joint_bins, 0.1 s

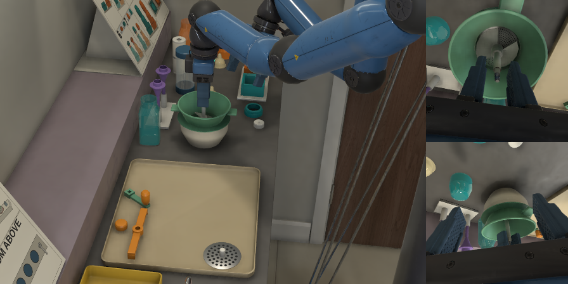R joints 48 -9 122 28 -111 -80, 344 -360 144, 32 30 -90, -69 73 1, 94. L joints -52 44 47 0 -91 52, 445 -256 128, 0 0 -100, 0 100 0, 31. Torso joints 806. Base. Camera 350 1219 1034, 4 -82 -58, -100 -6 3

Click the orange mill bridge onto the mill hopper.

128 128 128 128 128 128 255 128 128 134 128 122 128 84 128 128 128 128
